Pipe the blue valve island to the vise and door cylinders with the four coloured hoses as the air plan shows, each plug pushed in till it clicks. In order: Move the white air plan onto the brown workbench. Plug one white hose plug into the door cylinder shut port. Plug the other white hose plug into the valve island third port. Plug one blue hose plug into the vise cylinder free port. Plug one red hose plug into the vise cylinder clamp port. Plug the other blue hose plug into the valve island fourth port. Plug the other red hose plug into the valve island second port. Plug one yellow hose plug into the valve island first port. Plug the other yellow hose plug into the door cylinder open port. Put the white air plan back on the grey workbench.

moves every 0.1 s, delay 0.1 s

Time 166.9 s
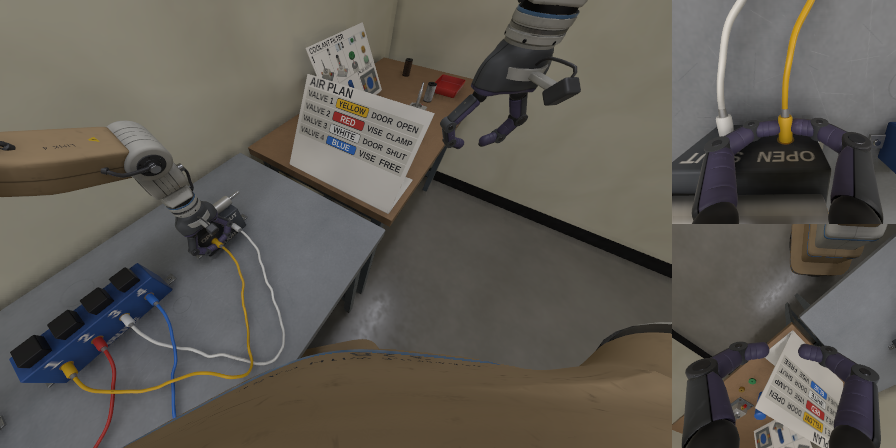C554 R557561335509600499403508477030t500476630i500523630e594486291 L420631332513599492439502421010t500515630i500489630e401538289 E490554

Lt500506500i500493500
L501497498t500510500i500489500
L501492498t500507500
L501485497t500503500i500494501
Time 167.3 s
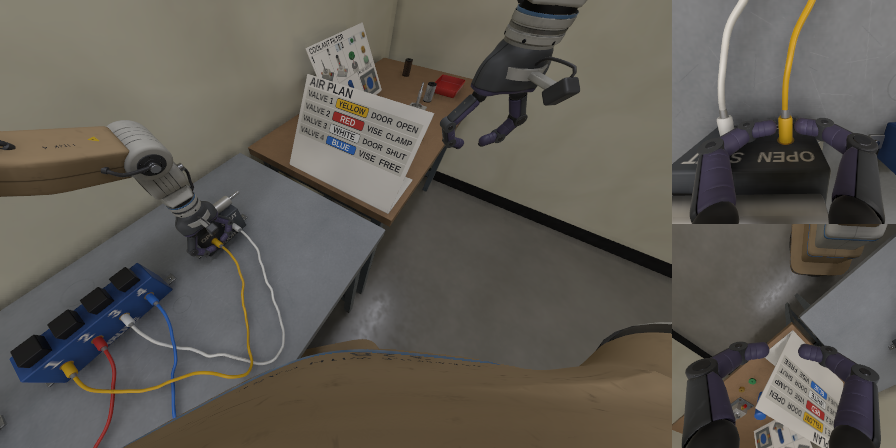C554 R557562335509600498403508477030t500476630i500523630e594486292 L420631332513599492439501421026t500523630i500481630e400537289 E490554

L503476496t500499500i500498501
L504469496e498479498
L502466496500502500500e499476497
L500463494501505500500
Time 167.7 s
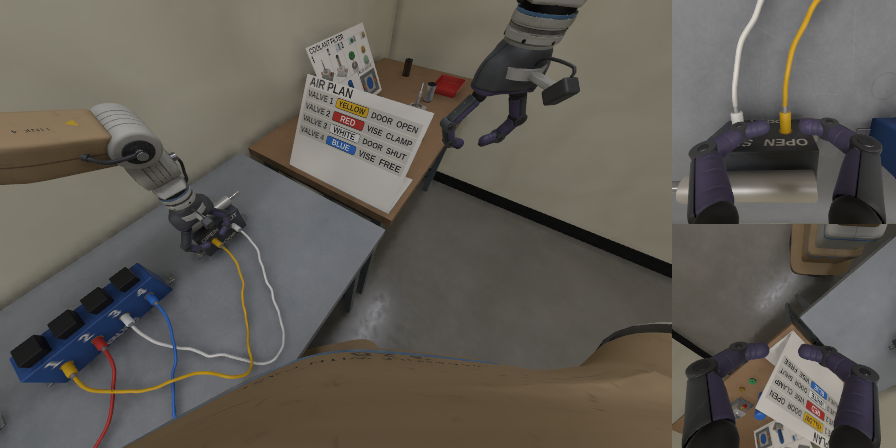C554 R557562335509600498403508477030t500476630i500523630e594486292 L421620331513599492438502421030t500523630i500477631e398528287 E490554

L499455488501510500500
L498447481502517501500
L494445476503526502500
L490447474504532503500e490461476
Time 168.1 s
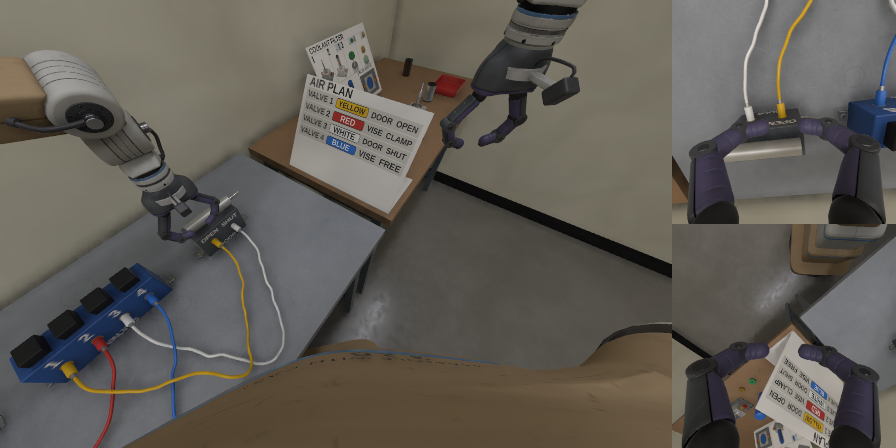C554 R557562335509600498403508477030t500476630i500523630e594486292 L420598324509599494420504440030t500523630i500477631e392514279 E490554

L483450473503535503500
L477455474502534503500
L479464477502527502500e492473472
L485475482501517502500e498478479
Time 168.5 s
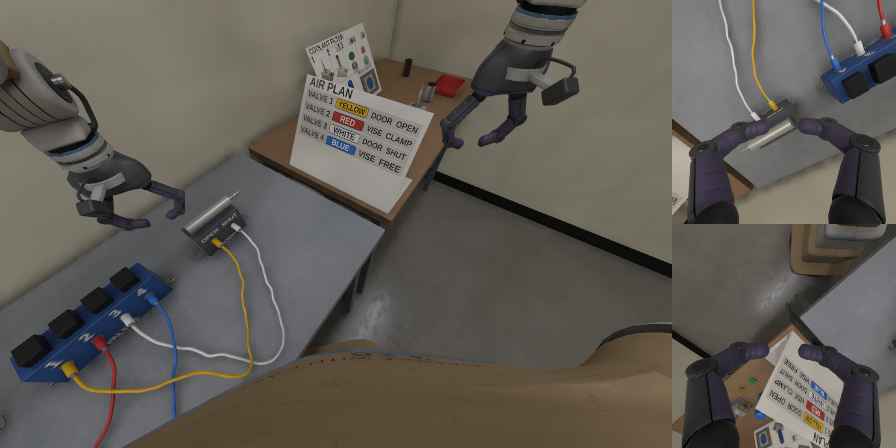C554 R557562335509600498403508477030t500476630i500523630e594486292 L414581316504600497402503478030t500523630i500477631e386500266 E490554

L493485489500509501500
L498494496499503501500
hold
hold
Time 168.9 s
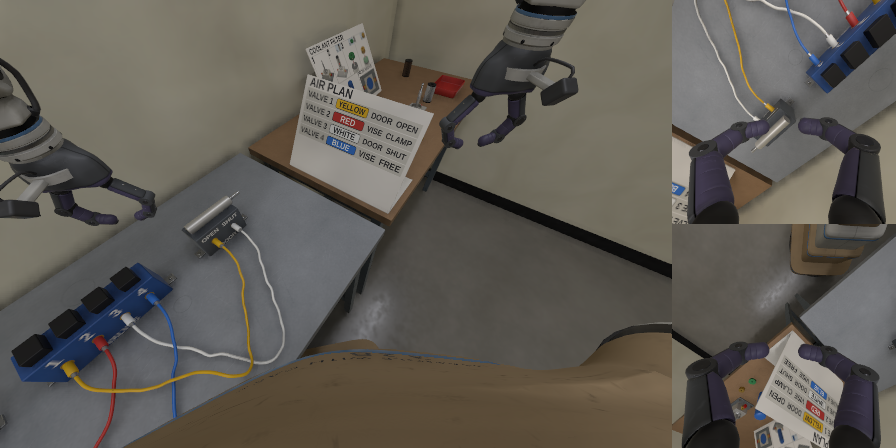C554 R557562336509600498403508477030t500476630i500523630e594486292 L411576313501600497401501490030t500523630i500477631e386497263 E490554

hold
hold
L501499498
hold
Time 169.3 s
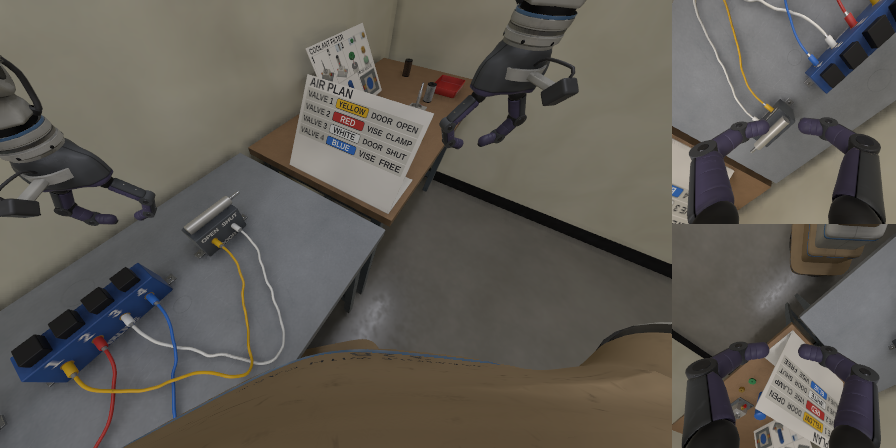C554 R557562335509600498403508477030t500476630i500523630e594486292 L411576312501600496401501490030t500523630i500477631e386497263 E490554

hold
hold
B500500503
B501499513
B503497528
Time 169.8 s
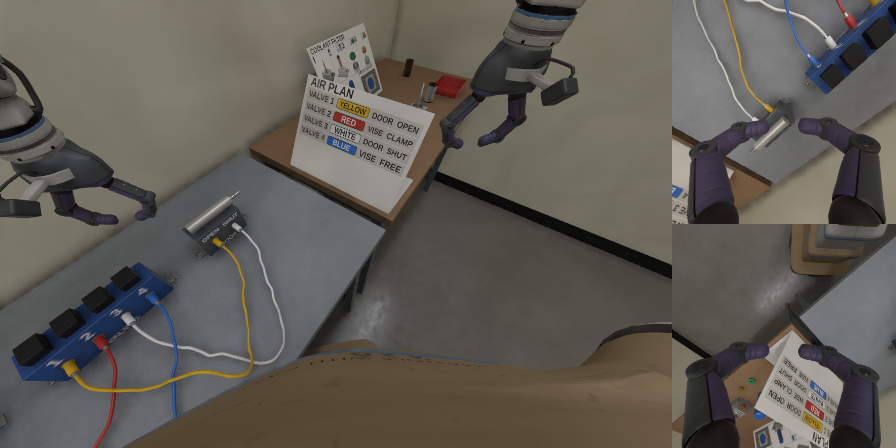C554 R557562335509600499403508477030t500476630i500523630e594486291 L411576312501600496401501490030t500523630i500477631e386497264 E490554

B504495542
B505494554
B505494563
B506494572
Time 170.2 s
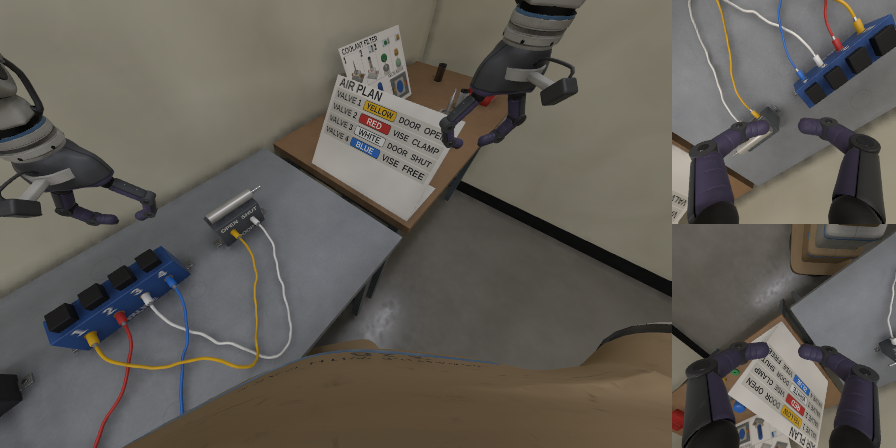C554 R557562335509600498403508477030t500476630i500523630e594486292 L411576312501600496401501490030t500523630i500477631e386497263 E490554

B507493575
B507493576
B506493571
B505494566
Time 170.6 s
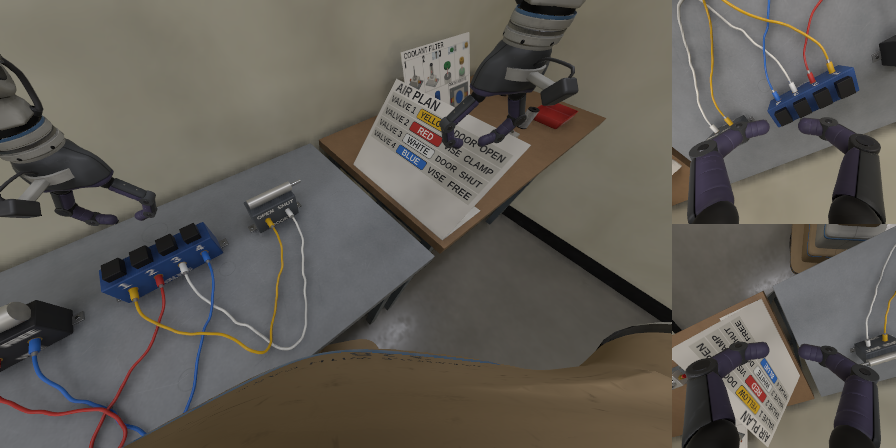C554 R557562335509600498403508477030t500476630i500523630e595486289 L411576312502600496401501490030t500523630i500477631e387497265 E490554

B505495555
B504496543
B502497530
B501498515
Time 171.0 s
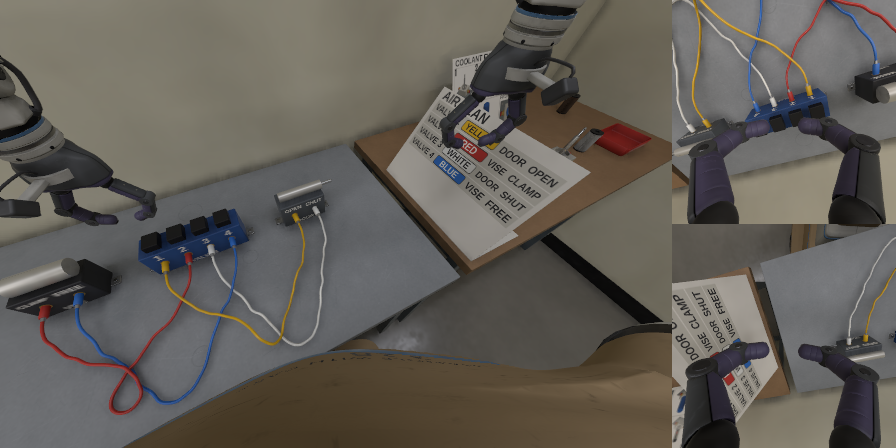C554 R557562335509600498403508477030t500476630i500523630e594486291 L411576312502600496401501490030t500523630i500477631e386497263 E490554

hold
hold
hold
hold
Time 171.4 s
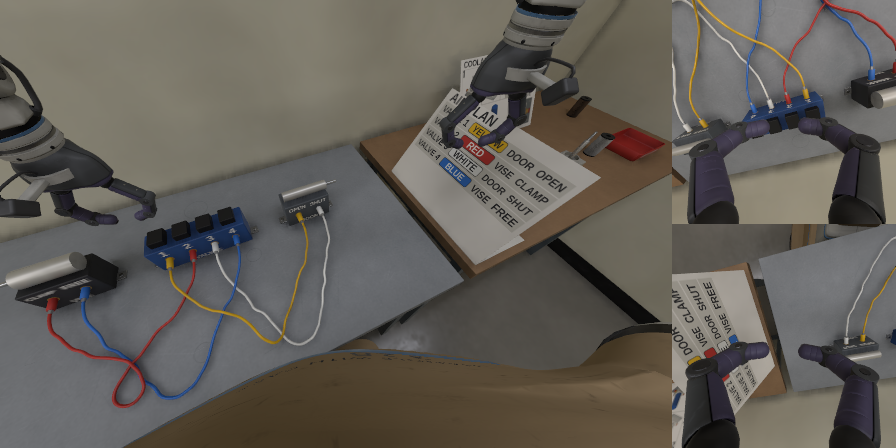C554 R557562335509600498403508477030t500476630i500523630e594486292 L411576312501600496401501490030t500523630i500477631e386497263 E490554

R513501508504498503500
R528502517508496507500
R543503526514494512500
R552504531519492516500
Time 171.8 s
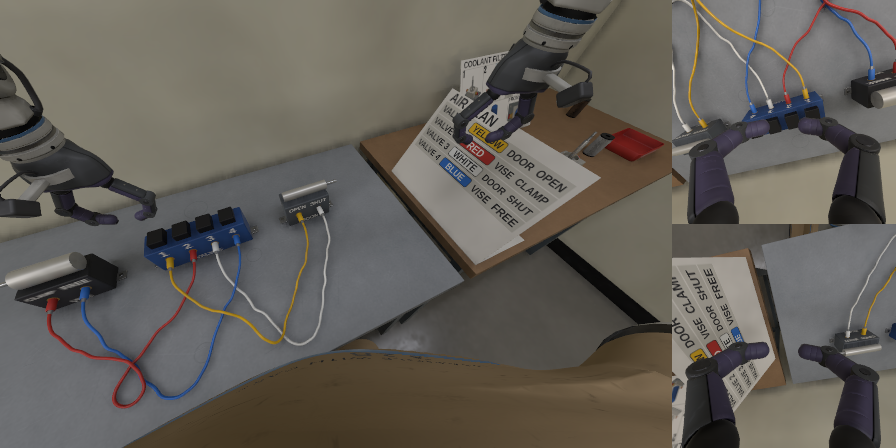C554 R567563343499600510404501472030t500476630i500523630e607491289 L411576312502600496401501490030t500523630i500477631e386497263 E490554

R555504532521491517500e564551479
R556504533522491516500e555560482
R555505534519494512500e534547488
R553504534513497507500e513527499
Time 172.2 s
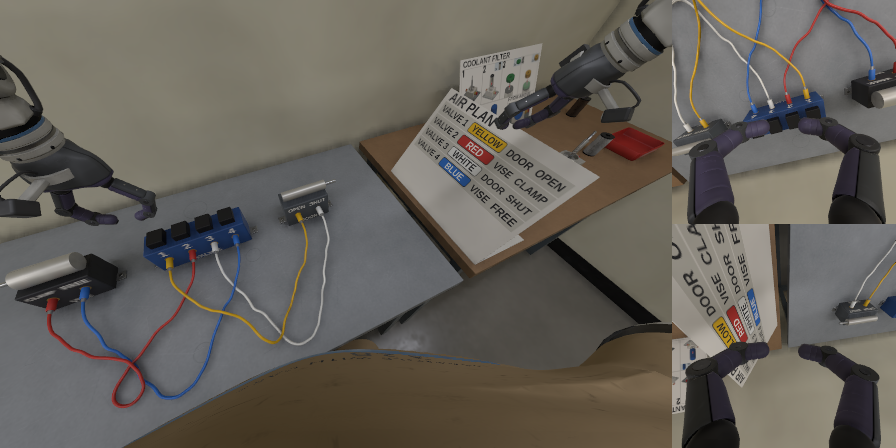C554 R592565360472589537410489459030t500476630i500523630e628512281 L411576313501600496401501490030t500523630i500477631e385497263 E490554

R551505535508498503500
R546508535
R530513530
R513516522501501499500e482508527
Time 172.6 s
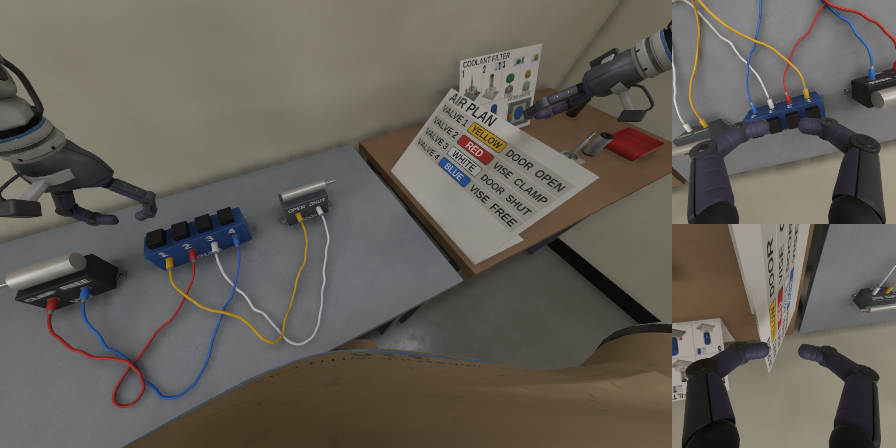C554 R608569372470586540411489457030t500476630i500523630e623514289 L411576313501600496401501490030t500523630i500477631e386497263 E490554

R503511511
hold
hold
hold
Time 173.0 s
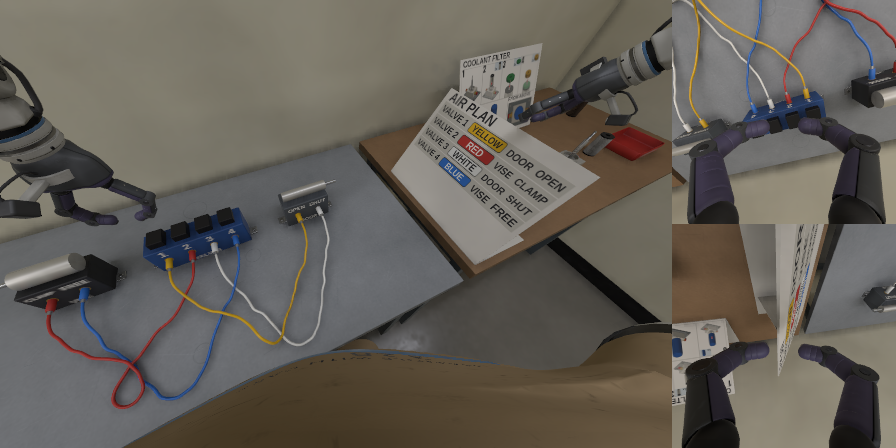C554 R609572375470586541410489457030t500476630i500523630e622516293 L411576312501600496401501490030t500523630i500477631e386497263 E490554

hold
hold
R498498500
R497498500
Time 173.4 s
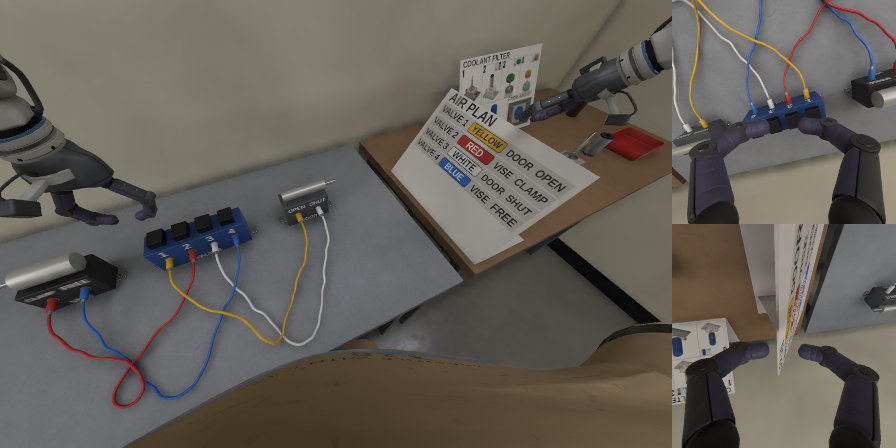C554 R609572376470586541410490457030t500476630i500523630e622516293 L411576312501600496401501490030t500523630i500477631e386497263 E490554

hold
hold
hold
R495508505
R491518511
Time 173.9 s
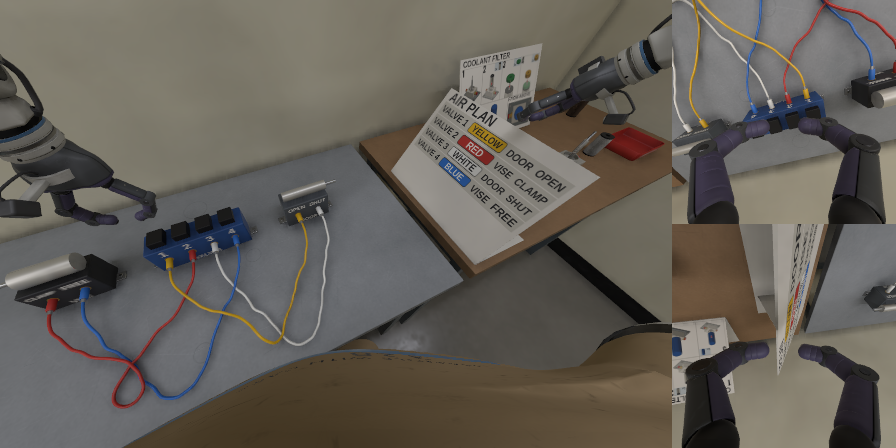C554 R608572376470586541410490457030t500476630i500523630e621517294 L411576312501600496401501490030t500523630i500477631e386497263 E490554

R488523513
R488521511
R490517508
R493512504
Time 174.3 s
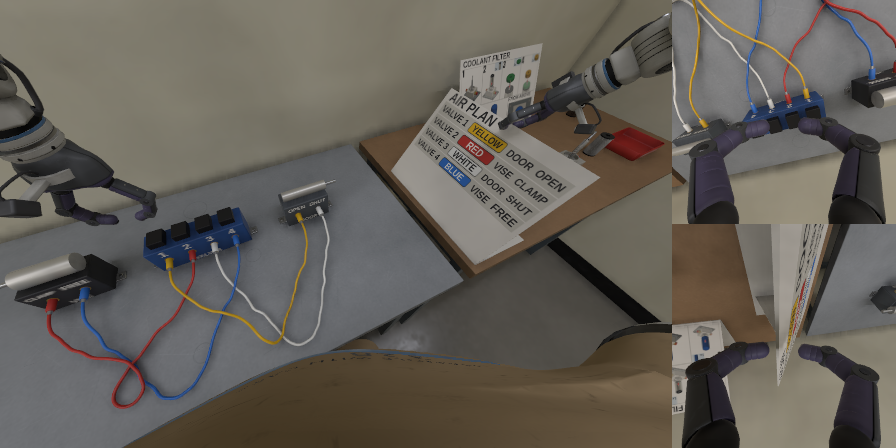C554 R604582382471587540410489457030t500476630i500523630e618521298 L411576312501600496401501490030t500523630i500477631e386497262 E490554

R496506501
hold
hold
hold
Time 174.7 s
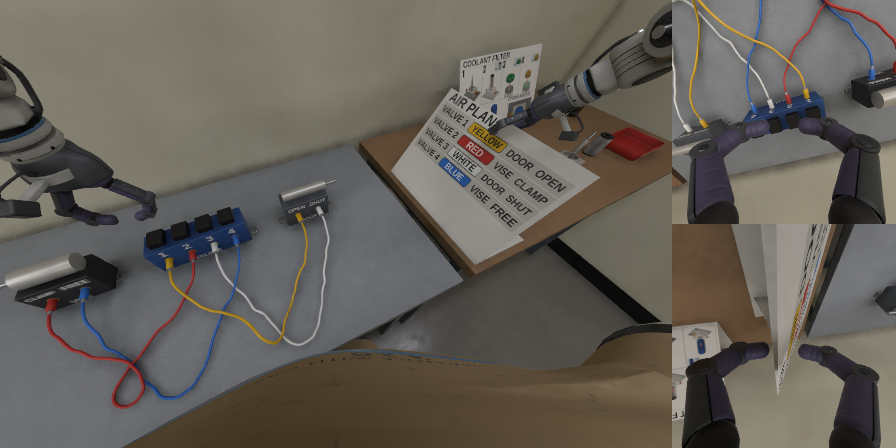C554 R603585383470586541410489457030t500476630i500523630e618523299 L411576312501600496401501490030t500523630i500477631e386497263 E490554

hold
hold
R499497497
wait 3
Rt500507500i500496500
hold
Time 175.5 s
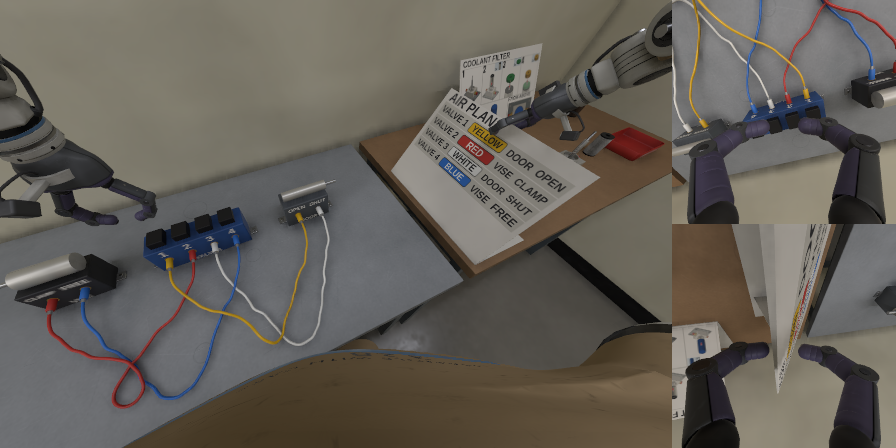C554 R603585383470586541410490457028t500478630i500522630e618523299 L411576312501600496401501490030t500523630i500477631e386497263 E490554

Ri500496500
Ri500496500
Rt500501500i500496500
Rt500502500i500496500
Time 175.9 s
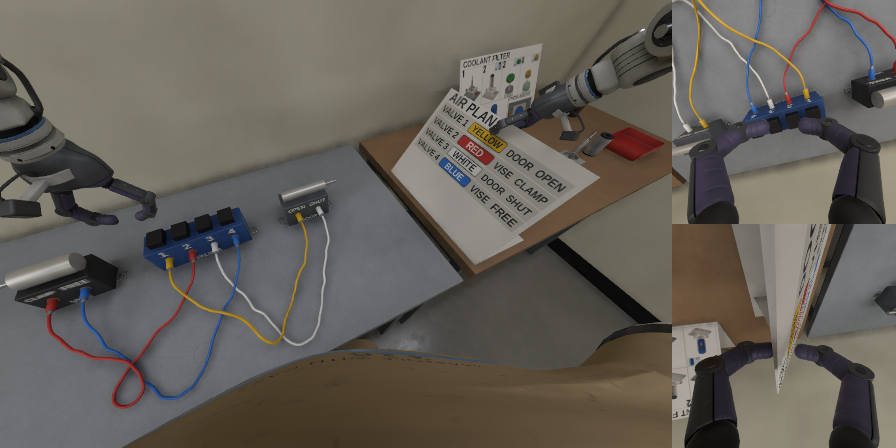C554 R603585383470586541410490457018t500483630i500518630e618523299 L411576312501600496401501490030t500523630i500477631e386497263 E490554

Rt500503500i500496500
Rt500503500i500496500
Rt500503500i500496500
Rt500503500i500496500
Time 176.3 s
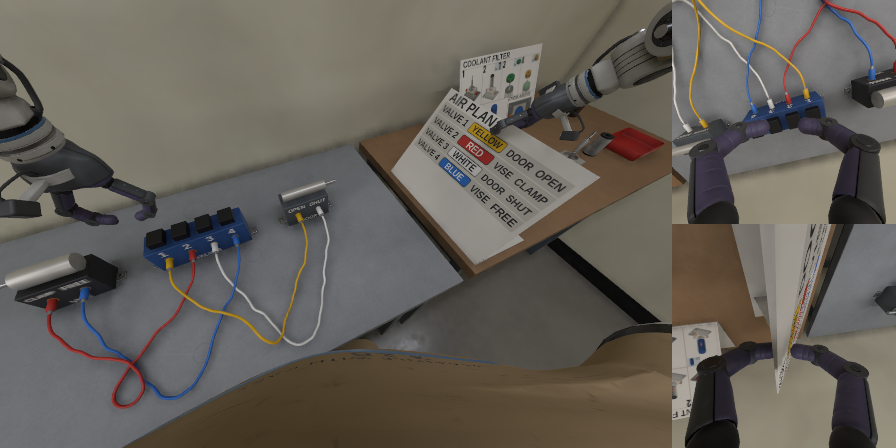C554 R603585383470586541410490457009t500487630i500513630e618523299 L411576312501600496401501490030t500523630i500477631e386497263 E490554

Rt500503500i500496500
Rt500504500i500496500
Rt500504500i500498501
Rt500504500i500501500
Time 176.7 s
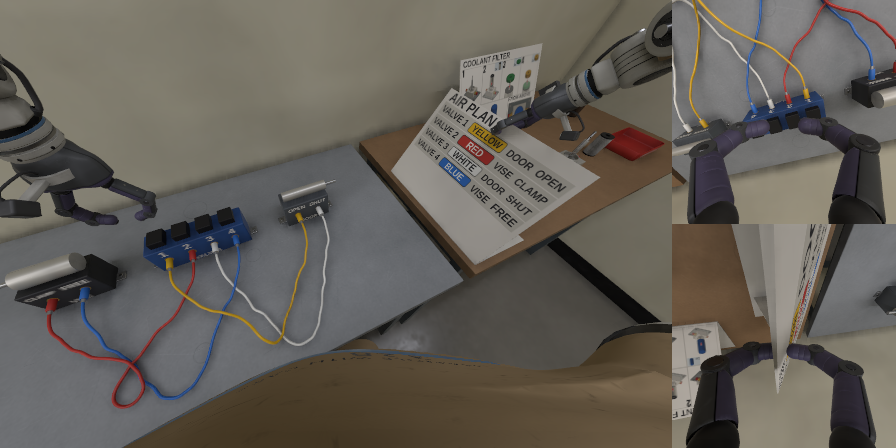C554 R603585383470586541410490457003t500490630i500510631e619523299 L411576312501600496401501490030t500523630i500477631e386497263 E490554

Rt500502498i500495497
Rt500508493i500484489
Rt500513489i500475482
R499498498500500500500t500515488i500474480
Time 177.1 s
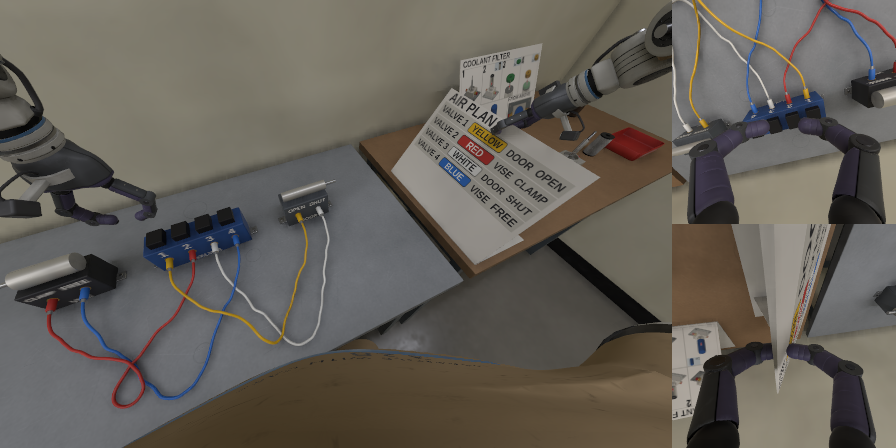C554 R603585383470586541410489457001t500492629i500509630e618523299 L411576312501600496401501490030t500523630i500477631e386497263 E490554

Rt500516488
hold
R499498498
hold
hold
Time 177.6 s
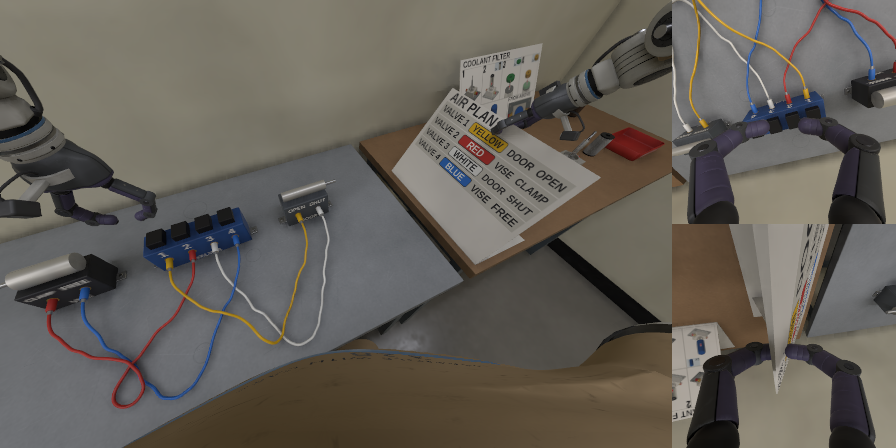C554 R603585383470586541410489457000t500492629i500509630e618523299 L411576312501600496401501490030t500523630i500477631e386497263 E490554

R491493495
R482488491
R474484487
R468483485
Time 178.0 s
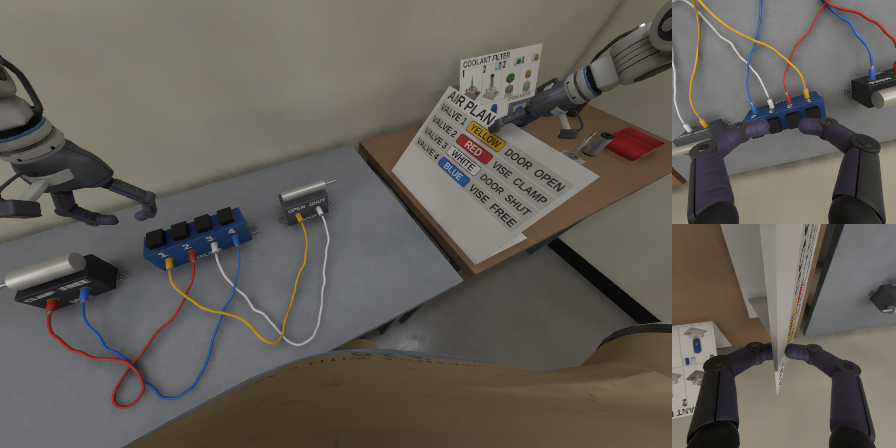C554 R595581379470586541410489458000t500493629i500508630e621521295 L411576312501600496401501490030t500523630i500477631e386497263 E490554

R466485484
R467485484
R479477490
R492469495
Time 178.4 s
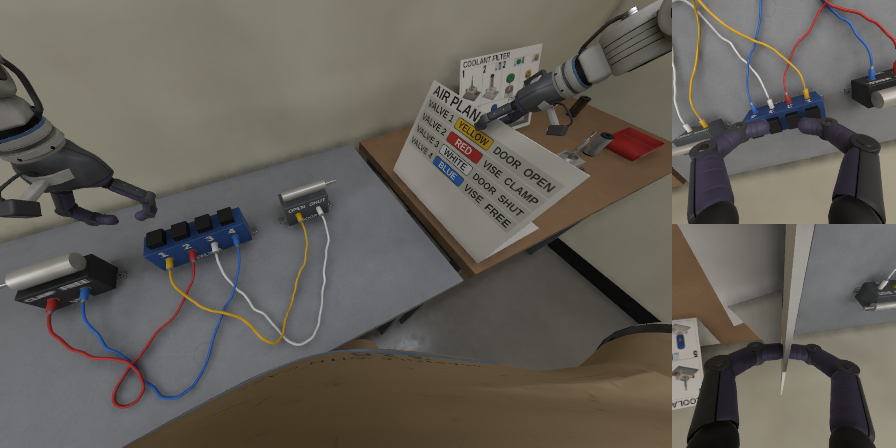C554 R585575375471586541410490458000t500493629i500507630e624520292 L411576312501600496401501490030t500523630i500477631e386497263 E490554

R498469497
R499476497
R499487498
hold
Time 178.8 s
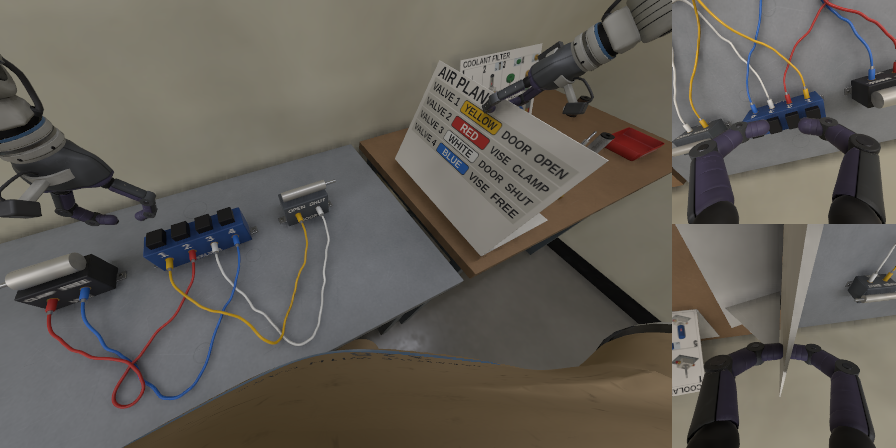C554 R584566374470586541410489457000t500493629i500507630e622516293 L411576312501600496401501490030t500523630i500477631e386497263 E490554

hold
hold
hold
R493489490
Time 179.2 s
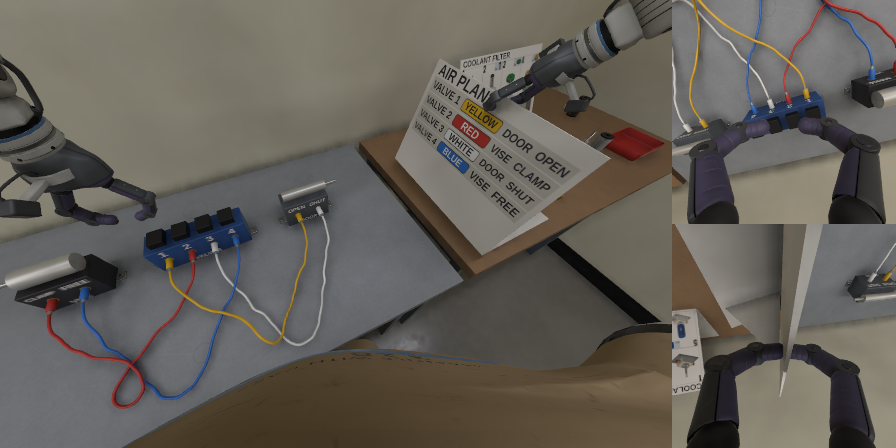C554 R584566374470586541410489457000t500493629i500507630e621515293 L411576312501600496401501490030t500523630i500477631e386497263 E490554

R485481482
R476479472e505492490
R469481465499498500500e505492489
R465483462499494498500e501489492
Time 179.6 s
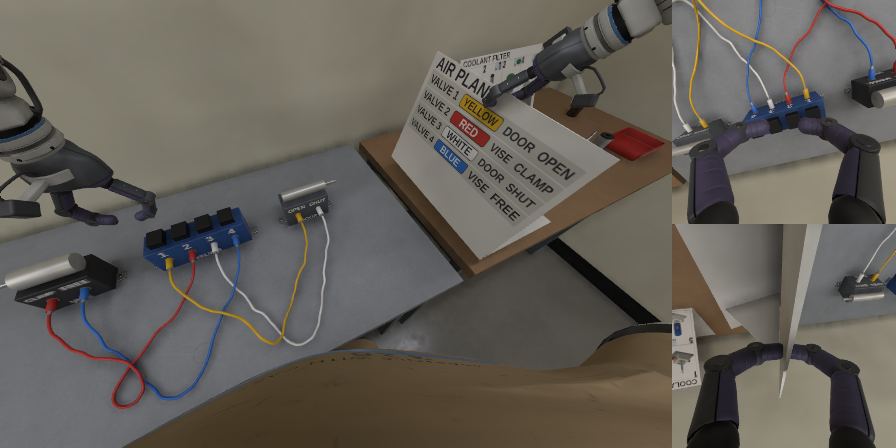C554 R573558362470586540411490456000t500493629i500507630e624513288 L411576312501600496401501490030t500523630i500477631e386497263 E490554

R464486462498490497500e496486496
R463487464497486496500e492482498
R463488464497484496500e489480499
R461489464497482496500t500514490i500476480e486480502
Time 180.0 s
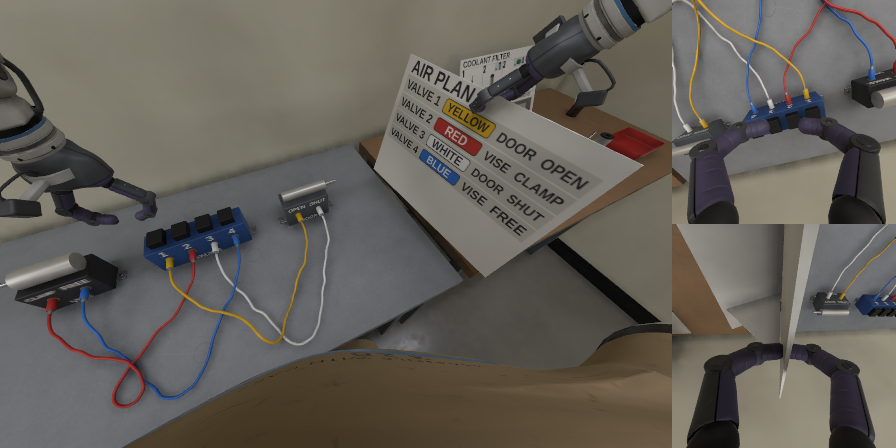C554 R560554349469589534419493442000t500493629i500507630e622506286 L411576312501600496401501490030t500523630i500477631e386497263 E490554

R460491464497481496500
R460492465497479496500
R460493465497479497500
R459493466497478498500
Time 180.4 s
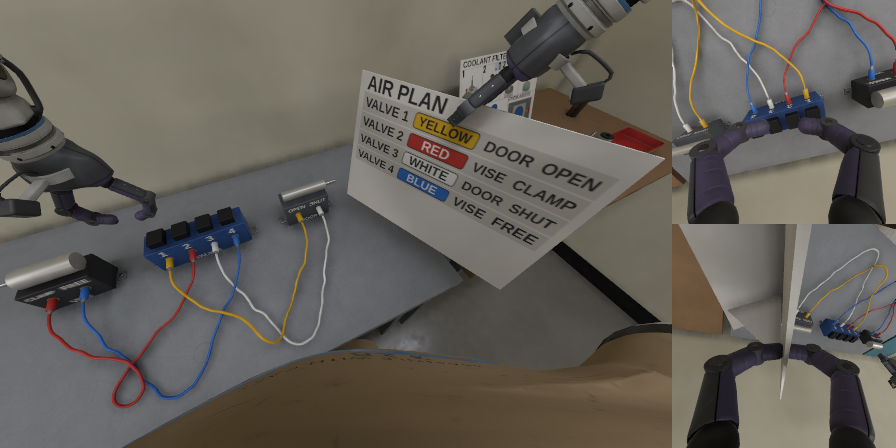C554 R542551332466592520441495419000t500493629i500507630e616500288 L411576312501600496401501490030t500523630i500477631e386497263 E490554

R458494467498477498500
R458495468498477499500
R457496468497477500500
R456497467497477501500
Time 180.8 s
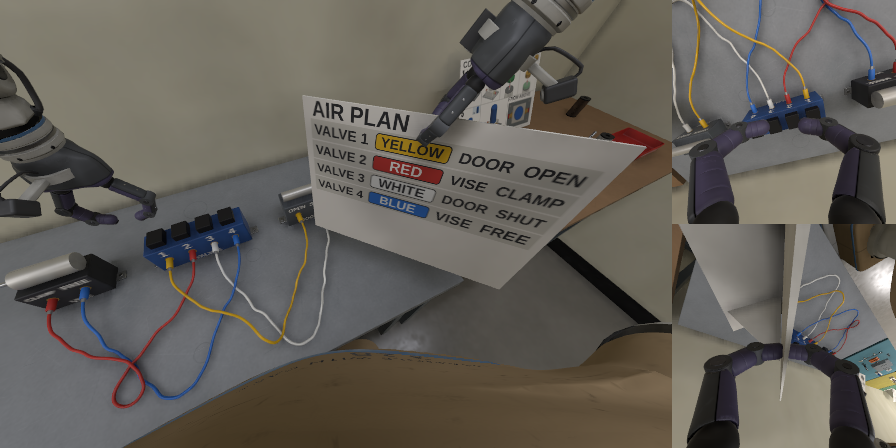C554 R525550318464593505470494405000t500493629i500507630e606495294 L411576312501600496401501490030t500523630i500477631e386497263 E490554

R456498468497477502500
R457500469497477503500
R457502470498478503500
R456504470498478504500e465499514
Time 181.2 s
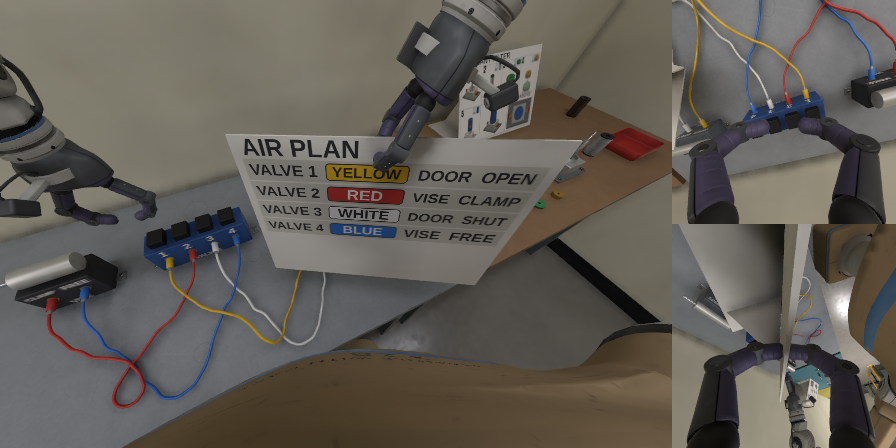C554 R509550307462592492499491400000t500493629i500507630e593494300 L411576312501600496401501490030t500523630i500477631e386497263 E490554

R456505471498479505500
R455506471497480506500
R456507473497481506500
R457509473498482506500
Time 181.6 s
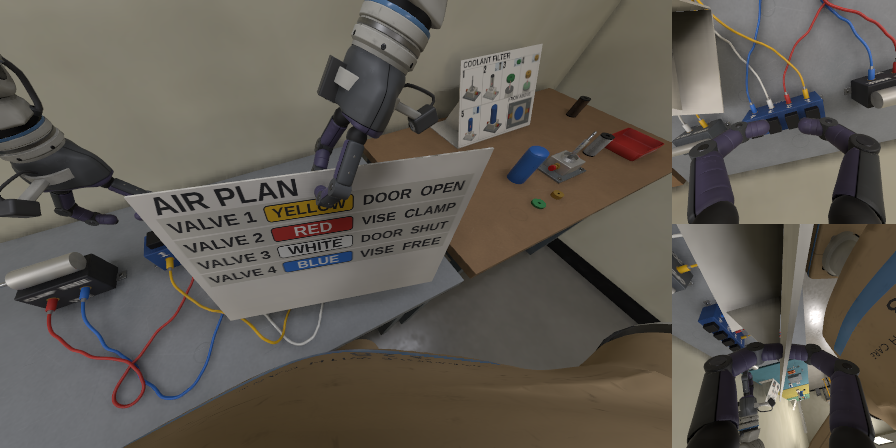C554 R489554293461589476531488406000t500493629i500507630e577495305 L411576312501600496401501490030t500523630i500477631e386497263 E490554

R460511472498484506500
R471512475499490505500
R482512480
R494517488
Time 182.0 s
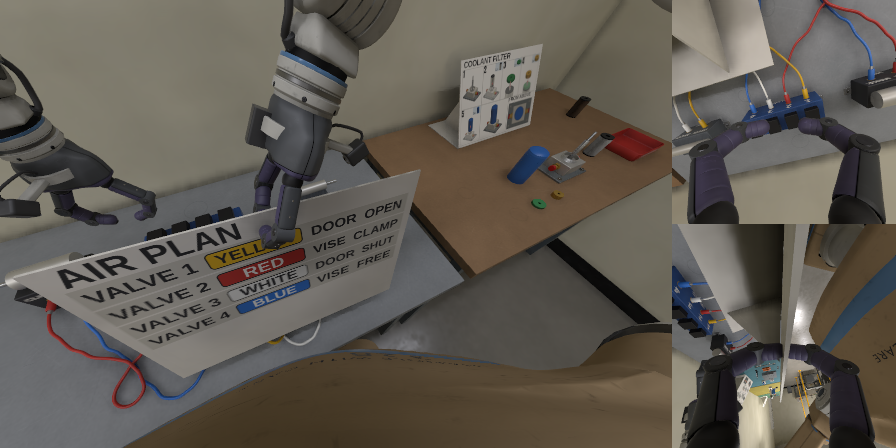C554 R478560284460587470543489410000t500493629i500507630e565499308 L412576312501600496401501490030t500523630i500477631e387497263 E490554

R499522495
R501525499
R501525500e497512506
R502521499500499500500e497510505
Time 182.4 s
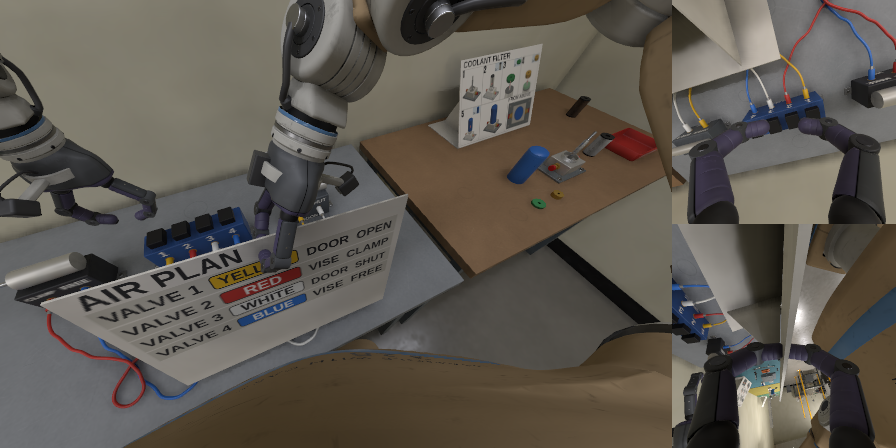C554 R478571284460586470543489410000t500493629i500507630e563504311 L412576312501600496401501490030t500523630i500477631e387497263 E490554

R501516500e497508504
R497512509
R494509517
R493507519
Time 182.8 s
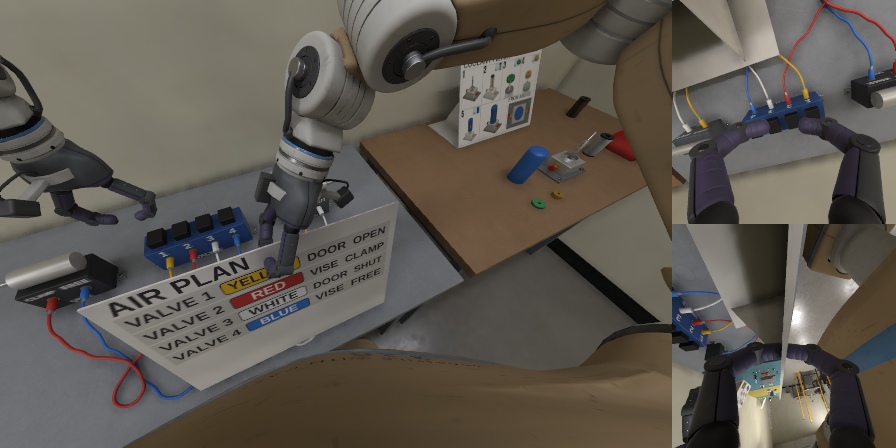C554 R476576288460586469544488411000t500492629i500507630e561508313 L412576312501600496401501490030t500523630i500477631e386497263 E490554

R494505515
R497502508
R500500502
hold
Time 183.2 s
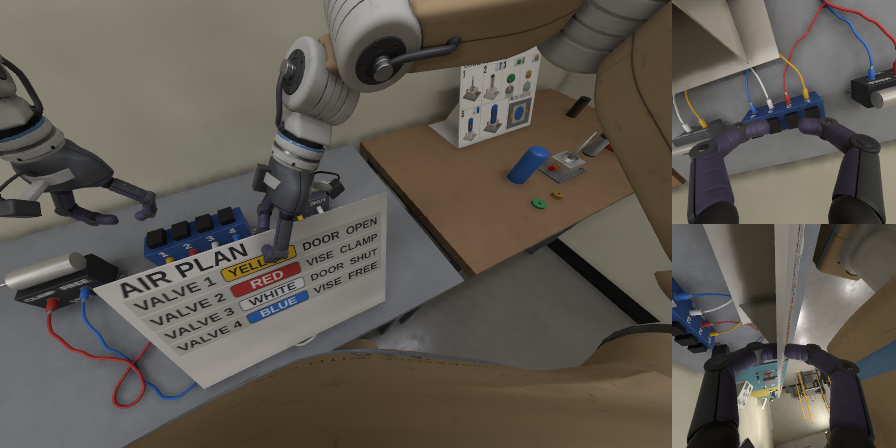C554 R474578292460586469544488411000t500492630i500507630e558509313 L412576312501600496401501490030t500523630i500477631e387497263 E490554

hold
Rt500511492i500480485
Rt500504498i500492496
Rt500499500i500501500
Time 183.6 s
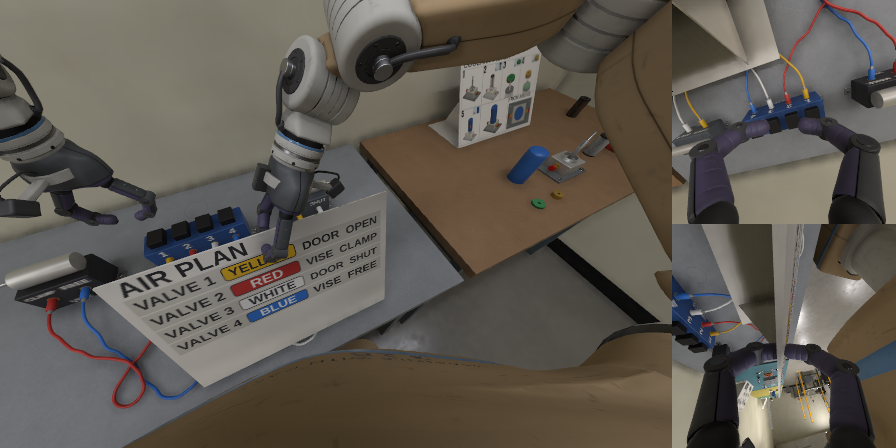C554 R474578292460586469544488411000t500491630i500507630e558509313 L412576312501600496401501490030t500523630i500477631e386497263 E490554

Rt500497500i500503500
Rt500495500i500505500
Rt500484501i500516501
Rt500483501i500514501
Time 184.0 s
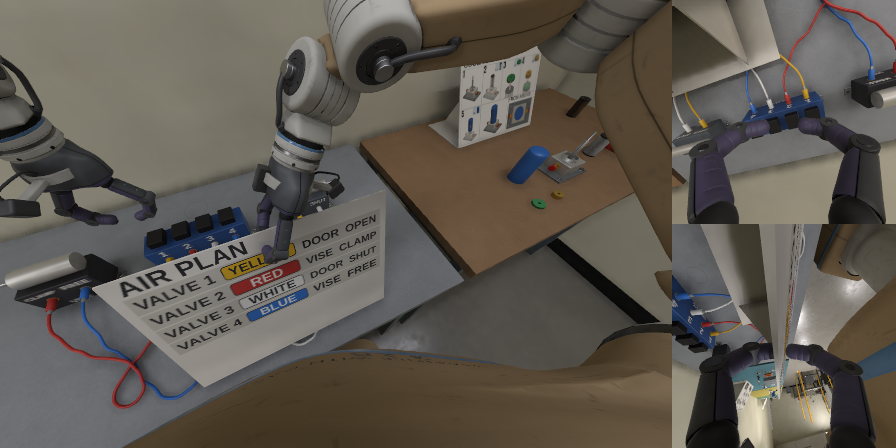C554 R474578292460586470544489411019t500480631i500516630e559509313 L412576312502600496401501490030t500523630i500477631e387497263 E490554

Rt500485501
Rt500492500i500504500
hold
Rt500500498
